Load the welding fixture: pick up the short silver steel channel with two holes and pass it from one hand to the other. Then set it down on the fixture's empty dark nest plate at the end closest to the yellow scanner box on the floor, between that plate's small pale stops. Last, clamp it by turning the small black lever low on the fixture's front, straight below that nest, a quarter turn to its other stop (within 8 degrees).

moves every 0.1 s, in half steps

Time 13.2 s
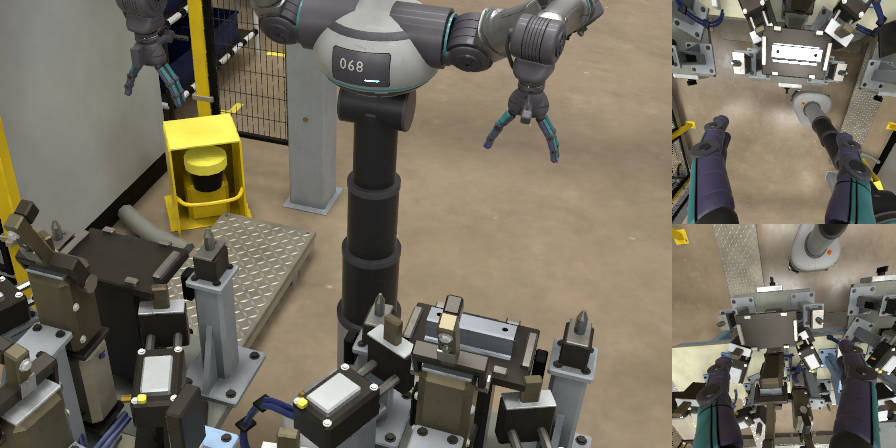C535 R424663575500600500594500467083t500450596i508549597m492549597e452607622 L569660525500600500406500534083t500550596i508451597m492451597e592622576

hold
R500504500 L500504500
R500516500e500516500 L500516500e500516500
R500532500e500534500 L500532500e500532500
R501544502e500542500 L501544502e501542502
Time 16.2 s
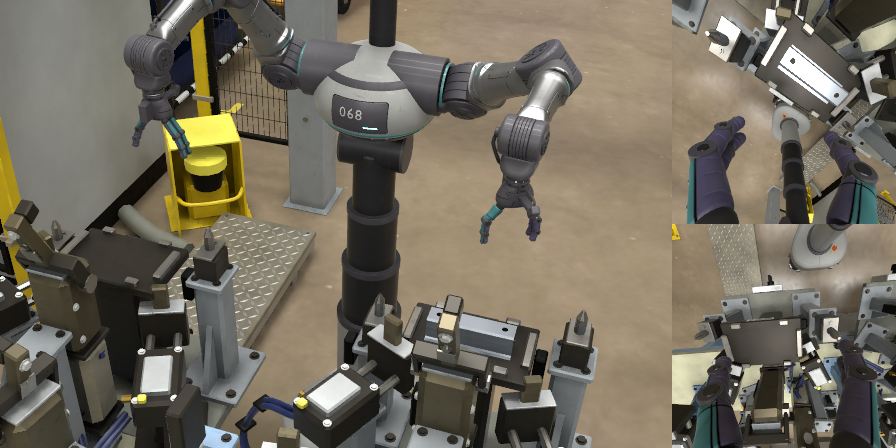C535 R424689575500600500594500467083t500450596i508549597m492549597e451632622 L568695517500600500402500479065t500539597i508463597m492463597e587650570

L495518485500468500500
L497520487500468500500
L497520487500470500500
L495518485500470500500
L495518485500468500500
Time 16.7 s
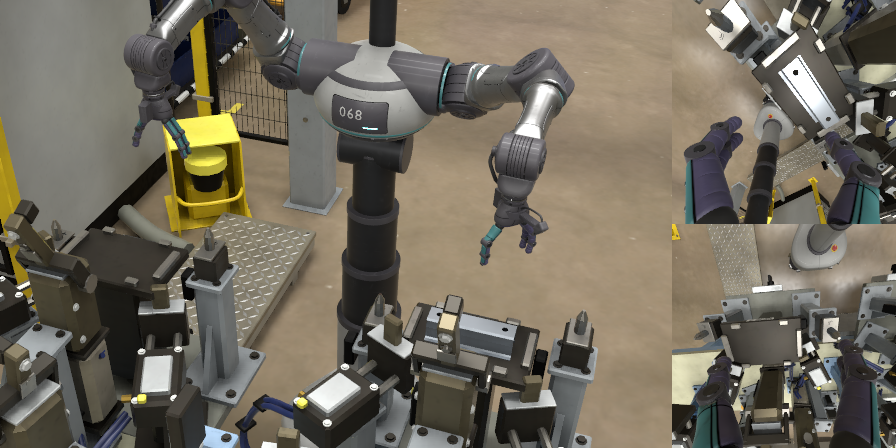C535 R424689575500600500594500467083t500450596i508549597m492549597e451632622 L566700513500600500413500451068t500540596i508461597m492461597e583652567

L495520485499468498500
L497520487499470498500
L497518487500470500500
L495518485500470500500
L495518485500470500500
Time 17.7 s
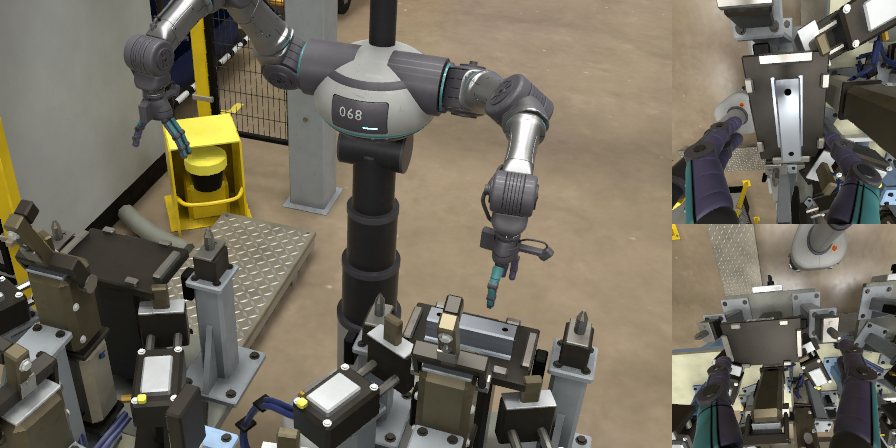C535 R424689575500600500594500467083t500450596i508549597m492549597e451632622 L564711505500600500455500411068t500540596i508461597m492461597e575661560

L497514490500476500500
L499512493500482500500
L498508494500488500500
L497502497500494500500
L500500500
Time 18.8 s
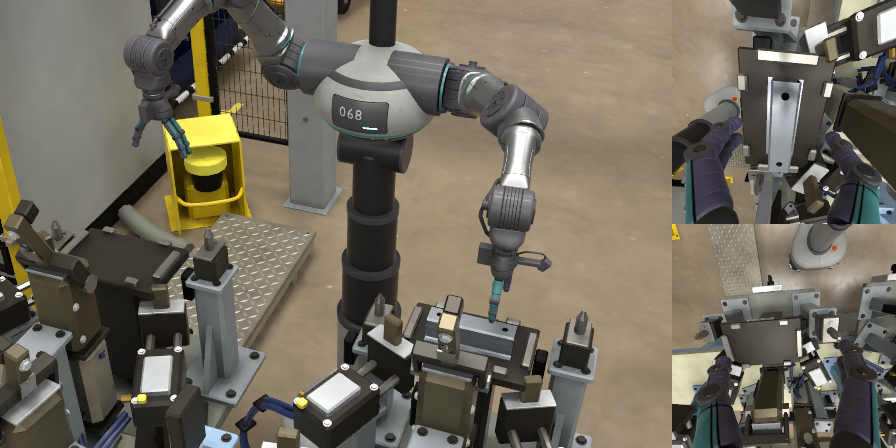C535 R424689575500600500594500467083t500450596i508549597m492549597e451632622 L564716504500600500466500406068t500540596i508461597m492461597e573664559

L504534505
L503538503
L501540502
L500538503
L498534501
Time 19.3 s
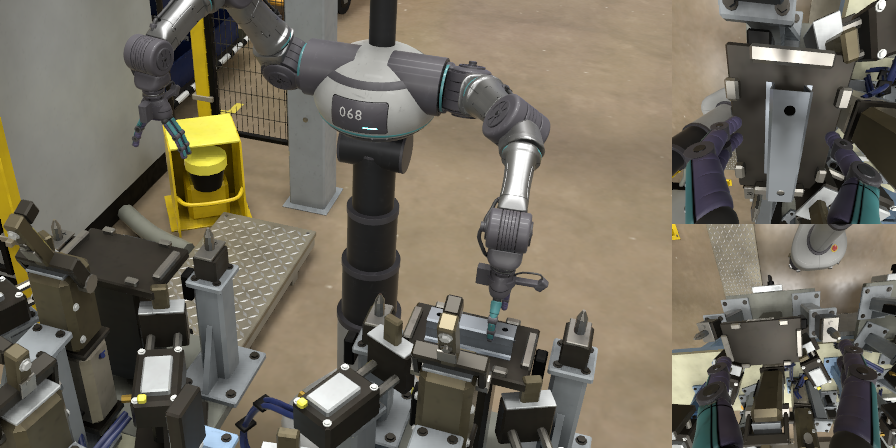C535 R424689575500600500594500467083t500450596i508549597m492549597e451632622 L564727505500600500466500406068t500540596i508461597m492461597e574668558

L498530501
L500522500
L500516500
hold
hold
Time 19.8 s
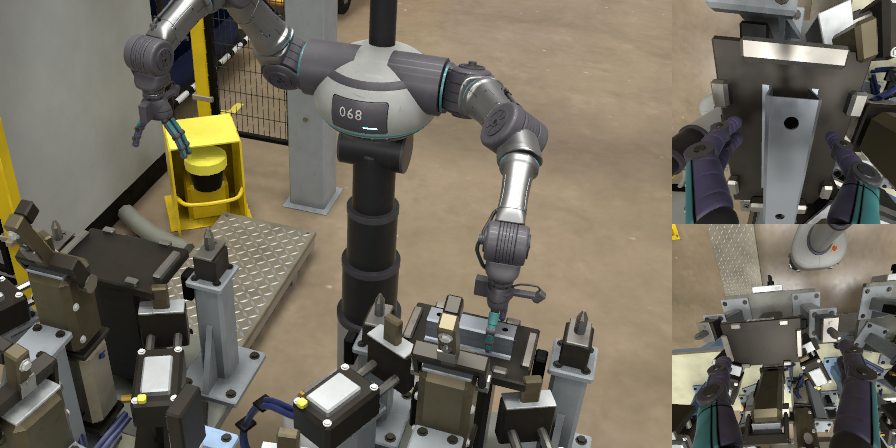C535 R424689575500600500594500467083t500450596i508549597m492549597e451632622 L564731505500600500466500406068t500540596i508461597m492461597e574672557

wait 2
Lt500497500i500502500m500502500
Lt500494500i500506500m500506500
hold
Li500506500m500506500
Li500506500m500506500
Lt500499500i500506500m500506500
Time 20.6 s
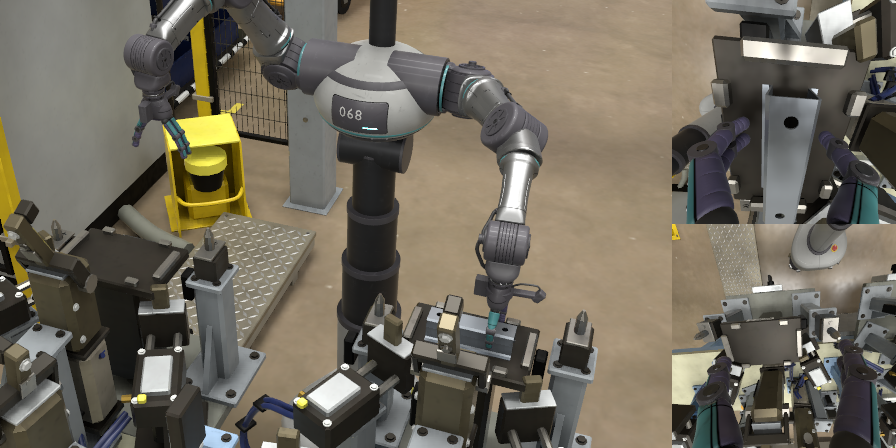C535 R424689575500600500594500467083t500450596i508549597m492549597e451632622 L564731505500600500466500406055t500534596i508468597m492468597e574671557

Lt500498500i500506500m500506500
Lt500497500i500505500m500505500
Lt500496500i500505500m500505500
Lt500496500i500505500m500505500
Lt500496500i500505500m500505500
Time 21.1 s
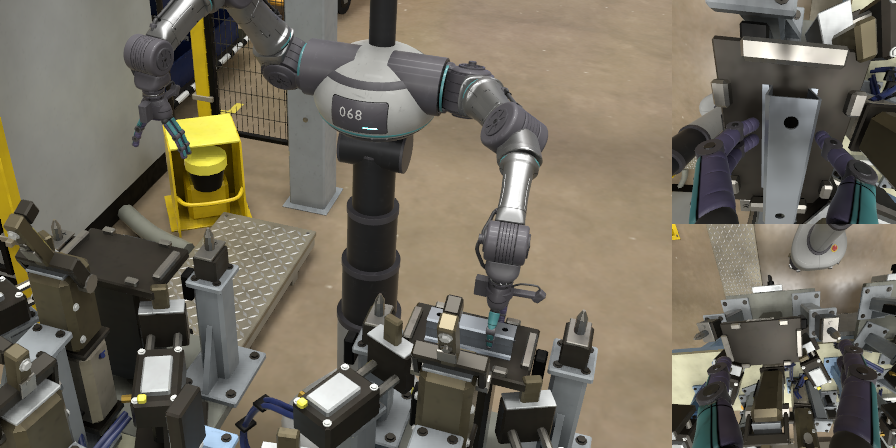C535 R424689575500600500594500467083t500450596i508549597m492549597e451632622 L564731505500600500466500406044t500531596i508475597m492475597e574671557

Lt500496500i500505500m500505500
Lt500496500i500505500m500505500
Lt500495500i500505500m500505500
Lt500495500i500505500m500505500
Lt500495500i500505500m500505500
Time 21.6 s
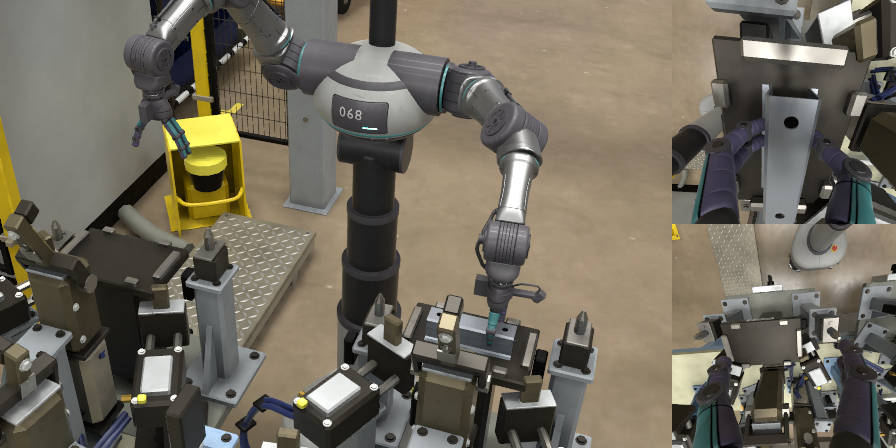C535 R424689575500600500594500467083t500450596i508549597m492549597e451632622 L564731505500600500466500406032t500525596i508482597m492482597e574671557

Lt500492499i500506499m500505499
Lt500475491i500518493m500518493
Lt500463478i500528485m500528485
Lt500461474i500531482m500531482
Lt500461473i500532481m500532481
Lt500462474
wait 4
L501486502
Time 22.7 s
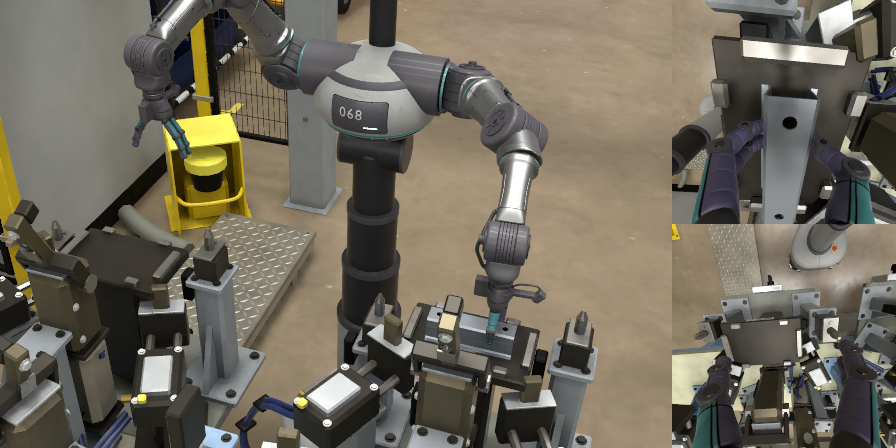C535 R424689575500600500594500467083t500450596i508549597m492549597e451632622 L564731505500600500466500406028t500522595i508483596m492483596e574672557

L501474502
L501470502
L500468503
L500468503
L503470503
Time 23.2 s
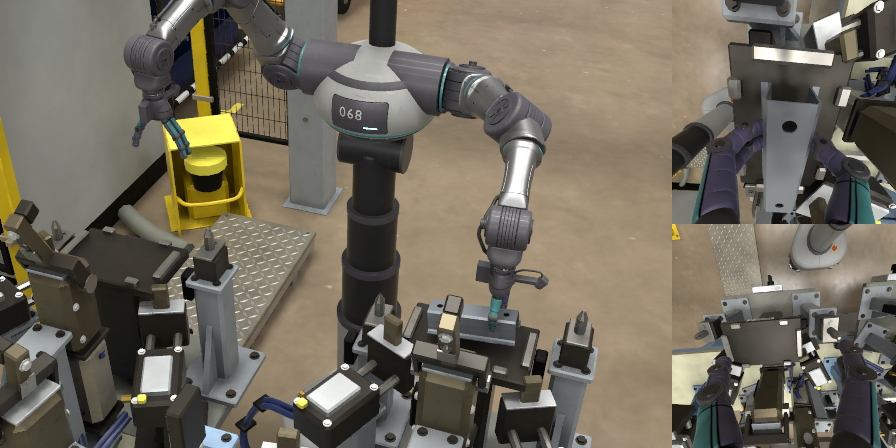C535 R424689575500600500594500467083t500450596i508549597m492549597e451632622 L564724505500600500466500406028t500522595i508483596m492483596e575667558

L503470503
L500472503e494484505
L500482503
hold
hold
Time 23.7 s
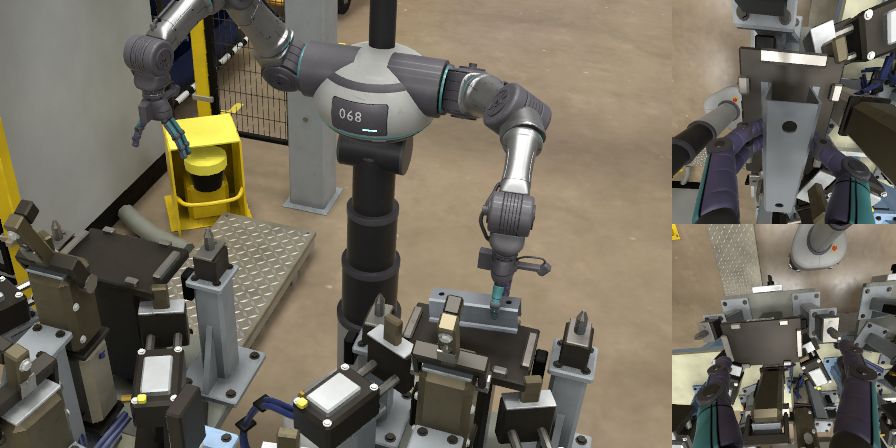C535 R424689575500600500594500467083t500450596i508549597m492549597e452633622 L565719506500600500466500406028t500522595i508483596m492483596e574664559

hold
Rt500502500i500499500m500499500 L497492505
Rt500505500i500495500m500495500 L494482511500502500500
L489474515500504500500
Rt500504500i500496500m500496500 L486468517500506500500
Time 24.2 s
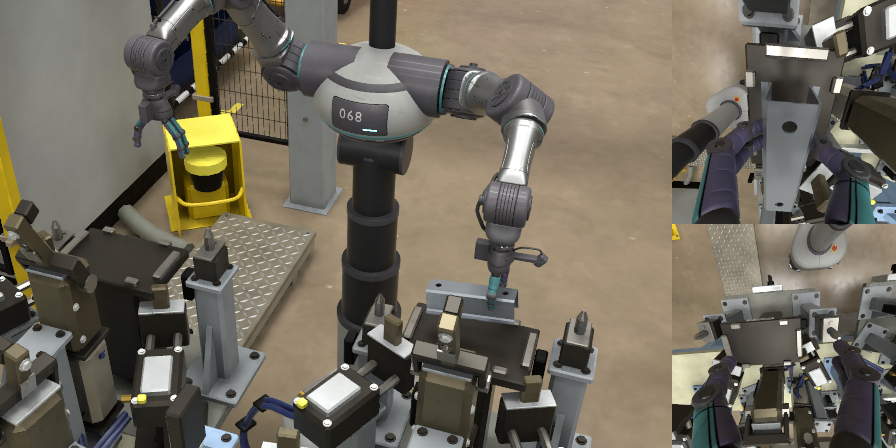C535 R424689575500600500594500467078t500455596i508544597m492544597e452633622 L563715508501600500464500407028t500522595i508483596m492483596e575661561

Rt500504500i500496500m500496500 L483462523501508502500
Ri500498500m500498500 L479456528501508502500
R506498500500498500500t500511502i500491502m500491502 L479458528500508500500
R514498501497494500500t500499500i500500499m500500499 L478464527500510500500
R523498499497490500500t500501500i500499500m500499500 L475472527500510500500
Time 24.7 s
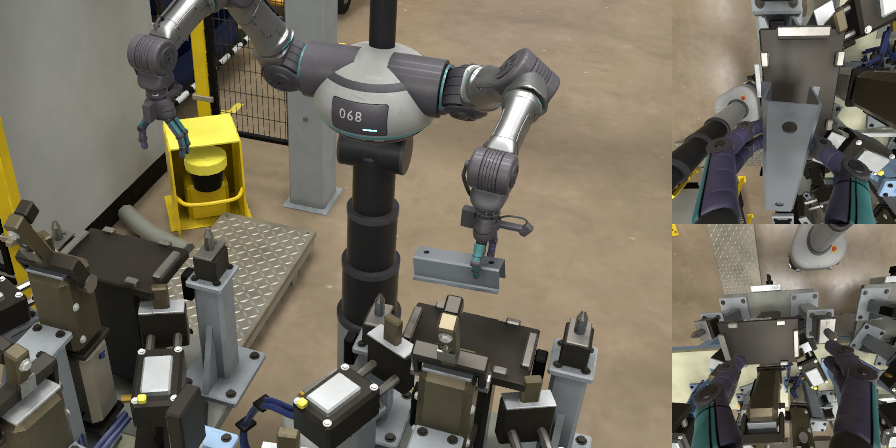C535 R426688575500600499595499470067t500461597i508539598m492539598e452632623 L557705515500600500457500410028t500522595i508483596m492483596e577652565

R530498498497488500500t500515500i500488501m500488501 L473478526501508502500
R537500497497486500500t500498499i500501499m500501499 L471486525500508503500
R541498496497484500500t500506500i500495500m500495500 L470494523503512503500
R544498496497484500500t500491498i500507498m500507498 L468498525504512505500
R543498498496484498500 L468498525504512505500
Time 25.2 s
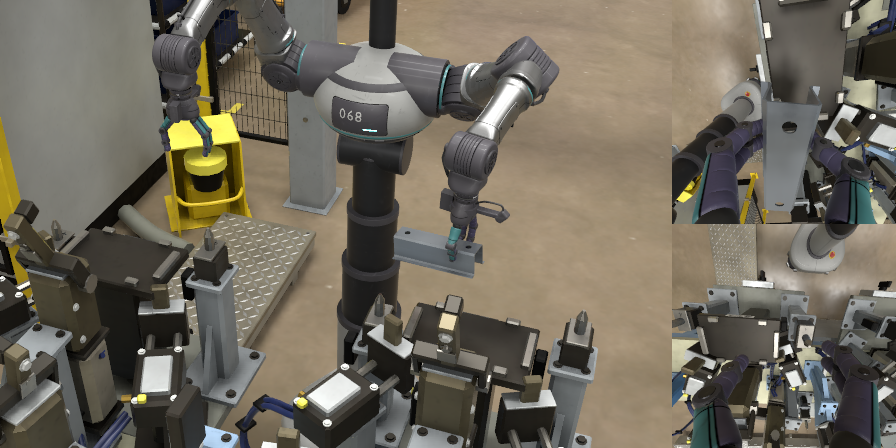C535 R437688574501600496599499484062t500463597i508537597m492537597e456629625 L549703522498600502448501415028t500522595i508483596m492483596e577648568

R543496498496482498500t500494499i500505499m500505499 L467496526503512503500
R541496499494482500500 L465496527503512503500
R541498499494482500500 L467496526504512505500
R543498498497482500500 L466496524504512505500
R543498495497484500500 L463498524503512503500
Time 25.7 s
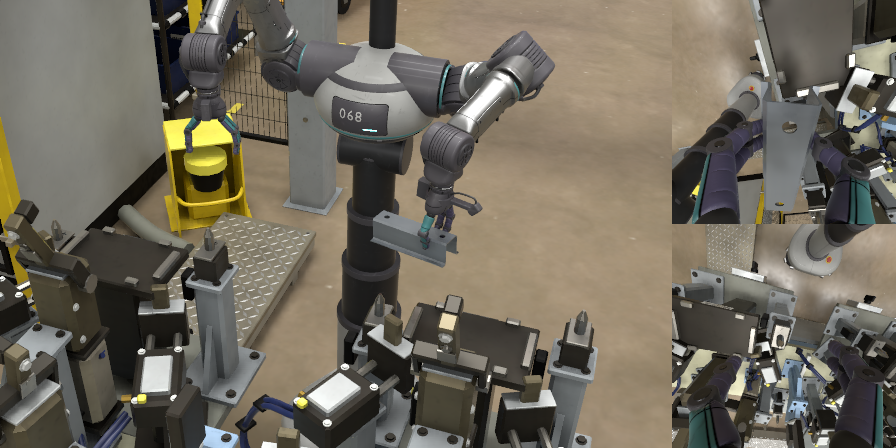C535 R448688573502600493600498501070t500459596i508540597m492540597e460627627 L539702529496600505438501421028t500522595i508483596m492483596e575646569

R543500495496484498500 L460500524503512503500
R543498498496482498500 L460500524504512505500
R543498498497482500500 L460500524504512505500
R543498498496484501500 L460498524503512503500
R541498499494484500500 L458496525503512503500
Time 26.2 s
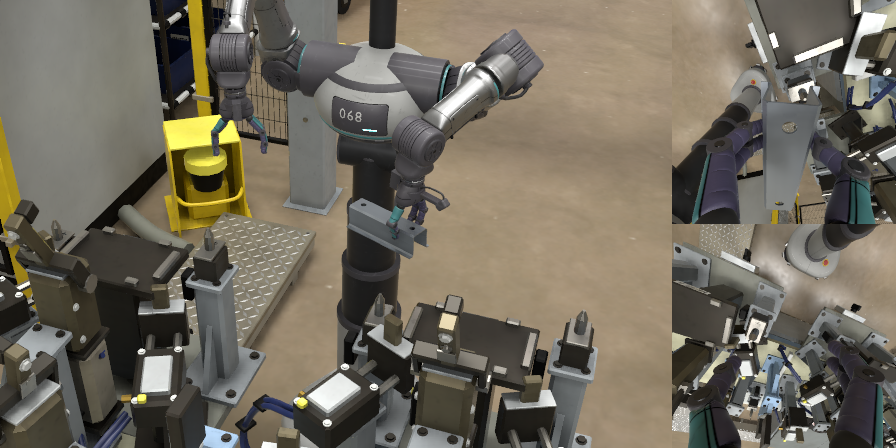C535 R460687572504599489599498517070t500459596i508540597m492540597e463626629 L528703535494599508430501429028t500522595i508483596m492483596e570645569

R543498498496482498500 L457496527504512505500e474492501
R543498498497482500500 L454498526504512505500
R541498496497484500500 L454498524503512503500
R541500496496484498500 L453498522503512503500
R543498498496482498500 L451496523504512505500e478512490
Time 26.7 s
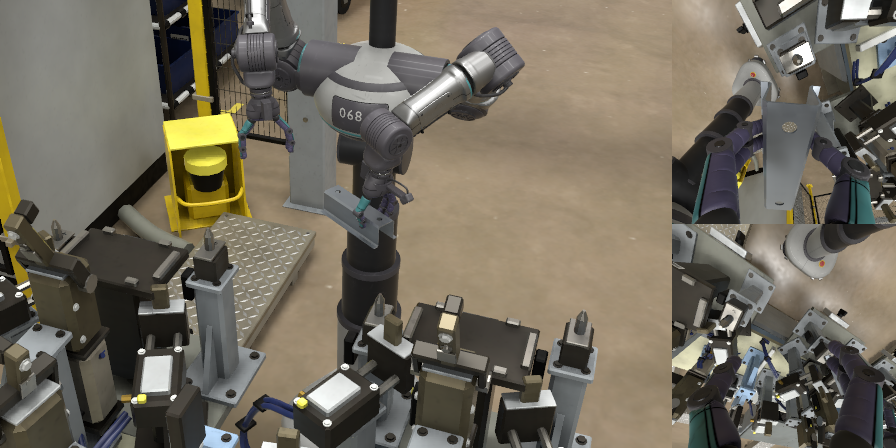C535 R472687571507599487594498533070t500459596i508540597m492540597e466625629 L515703542492599512422501438028t500522595i508483596m492483596e562644568

R543496498496482498500 L450496525504512505500
R543496498496482498500 L451498523504512505500
R541498496496484501500 L450498525503512503500e469514495
R537498497496486501500 L452496521503512503500
R533498498497486500500e516498497 L459498517503510503500
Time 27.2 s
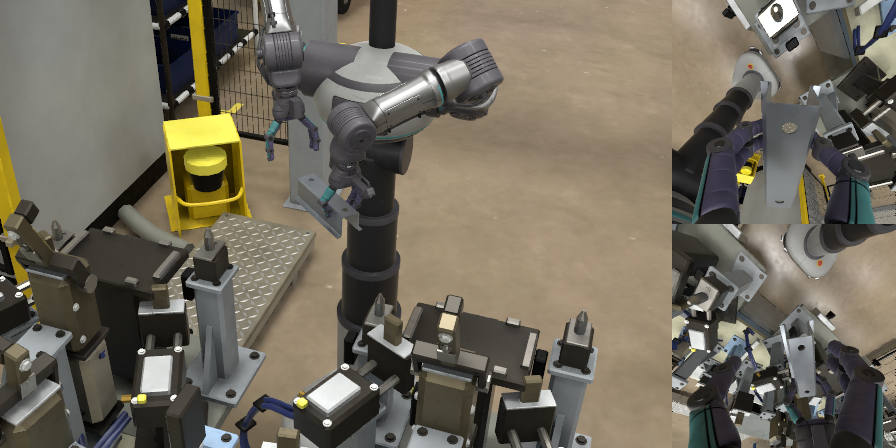C535 R483687570509598484588500547070t500459596i508540597m492540597e470625628 L502702548491598516415500447028t500522595i508483596m492483596e555648567

R524498498499490498500 L468498512503506503500
R517498498499494498500 L478498508501504502500
R508500501499496498500 L488498505
hold
hold
hold
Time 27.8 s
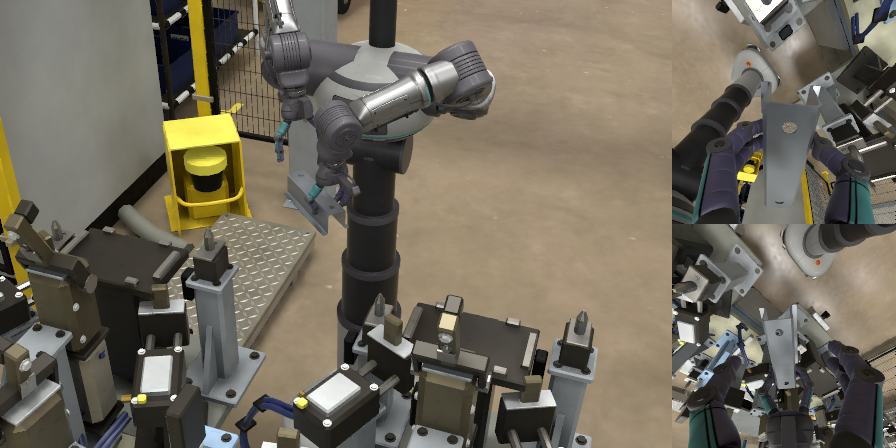C535 R486686570511598484586499551070t500459596i508540597m492540597e471624628 L497702549490598517414500449028t500522595i508483596m492483596e550649567

hold
R502504499
R503508492498500501500
R507514486
R508520482
R507526481497500500500
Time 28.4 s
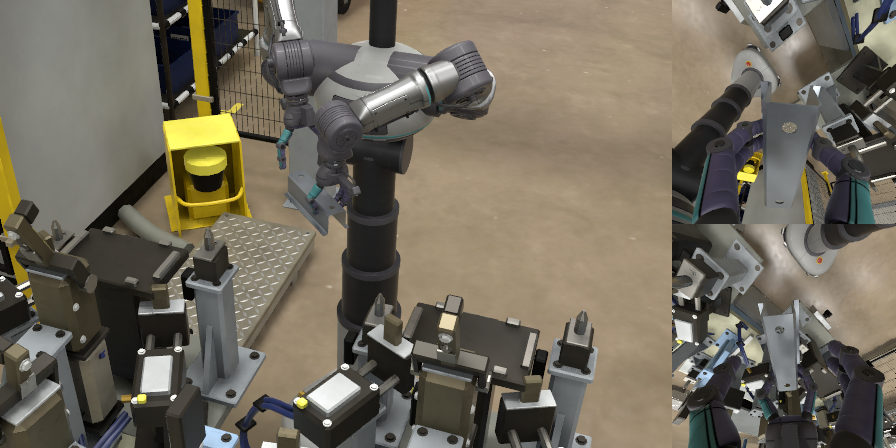C535 R487690567510598483586500551070t500459596i508540597m492540597e472625624 L497702549490598516414500449028t500522595i508483596m492483596e550649567

R507530483
R508532485
R508534485499500498500
R507532486
R506528489
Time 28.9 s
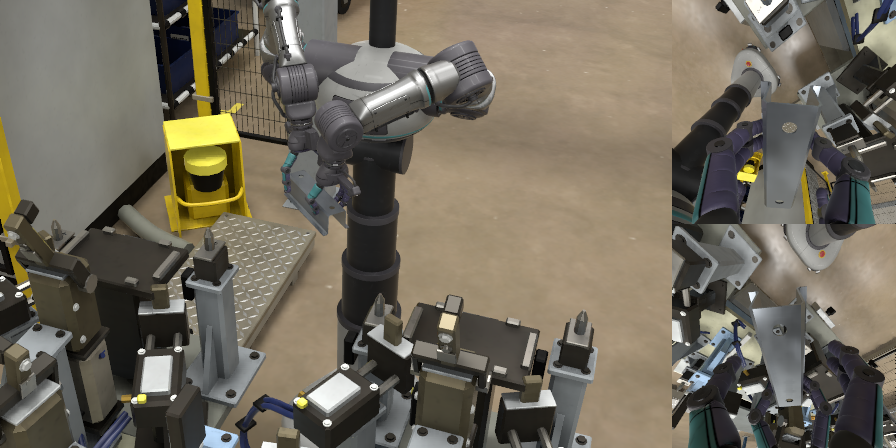C535 R489699562511598482586500551070t500459596i508540597m492540597e473629617 L497702549490598516414500449028t500522595i508483596m492483596e550649567

R505520493
R503514497
hold
R501502502
hold
